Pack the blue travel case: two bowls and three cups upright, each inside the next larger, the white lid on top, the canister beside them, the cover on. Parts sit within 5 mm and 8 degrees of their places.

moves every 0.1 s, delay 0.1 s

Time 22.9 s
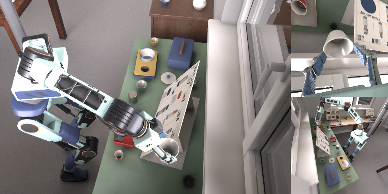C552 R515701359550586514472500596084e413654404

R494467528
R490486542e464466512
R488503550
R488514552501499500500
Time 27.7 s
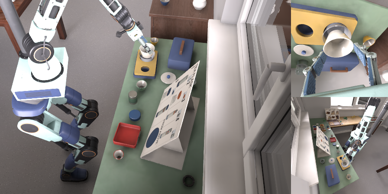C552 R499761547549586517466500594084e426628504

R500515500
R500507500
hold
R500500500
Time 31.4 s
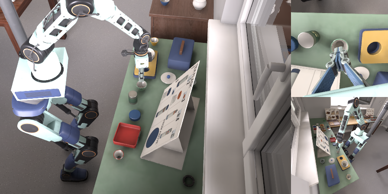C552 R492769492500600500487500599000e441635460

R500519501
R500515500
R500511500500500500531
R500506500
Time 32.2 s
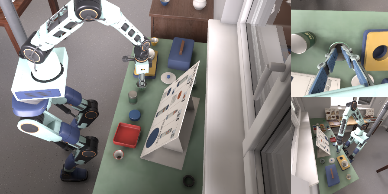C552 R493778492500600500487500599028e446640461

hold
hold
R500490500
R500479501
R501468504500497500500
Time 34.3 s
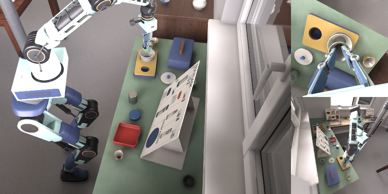C552 R500758546500600499447501585028e452646486

hold
hold
R499511499
R498523499
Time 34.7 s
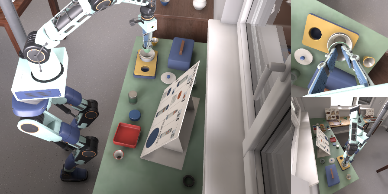C552 R500758546501600500448500585028e452646485

R499529500
R500528500
R500522500
R500516500
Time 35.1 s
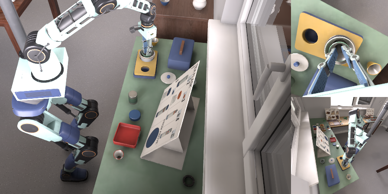C552 R499771546500600500448500585028e455651487

R500508499
hold
hold
R500500500500500500490
R500500500500500500490
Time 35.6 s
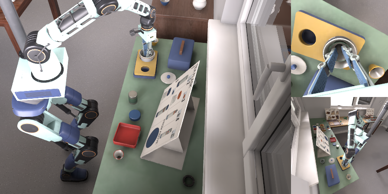C552 R499774546500600500448500585028e456653488

R500500500500500500490
R500500500500500500486
hold
hold
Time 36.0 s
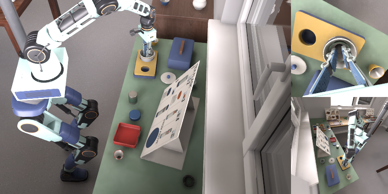C552 R499774546501600500448500585014e456653488

hold
hold
R500484502
R502470507500499500495
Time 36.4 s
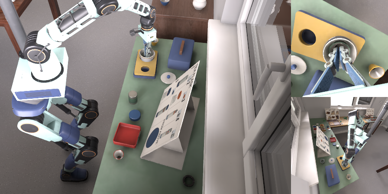C552 R499773546500600500448500585004e456653488

R507473522501497499500
R513486538501496499500e505513518
R515498547501495499500
R516505549501495498500
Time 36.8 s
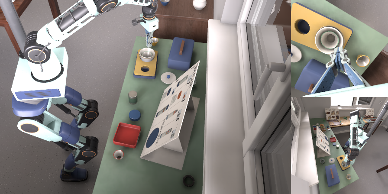C552 R503763558501600501444500583000e455653492

R515508548501495498500
R514508544501495498500
R512507535501496498500
R509505527501497498500
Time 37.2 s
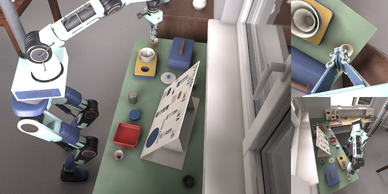C552 R509766578503600502438500578000e458666507

R506503515
R502501505
R500500501501500499500
hold
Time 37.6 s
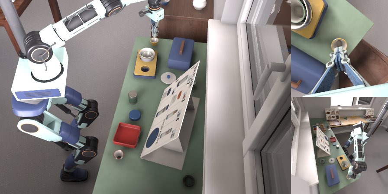C552 R511767583504600503436500577000e457673514

hold
R500512498
R499524498
R499525499
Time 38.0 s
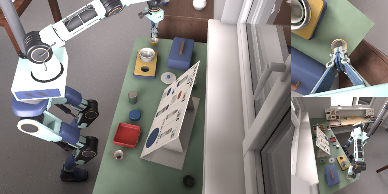C552 R510771583504600503436500577000e457673514

R499517500500500500525
R499509500
hold
hold
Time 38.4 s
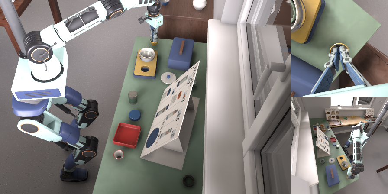C552 R510778583504600503436500577009e458677514

hold
hold
hold
hold
R500488500
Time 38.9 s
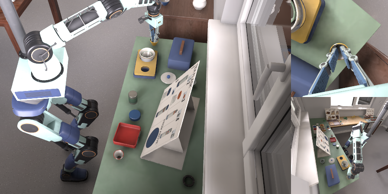C552 R510777583504600503436500577022e458677514

R500475499e499488493
R499462494500501500500
R497458486500503500500
R492464472500504500500
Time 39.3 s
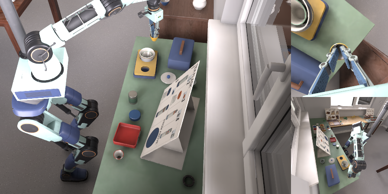C552 R509763580505600503438500578022e457667509

R487475459500505500500
R485484451500505501500
R484488450500504501500
R485492453500504501500e489472464
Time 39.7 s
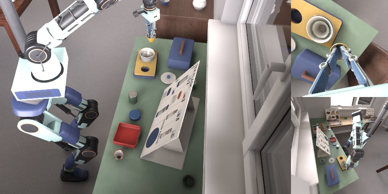C552 R504755563506600504443500582022e454652497

R487497457499504501500
R491507469499503501500
R494515483499502501500
R498513493
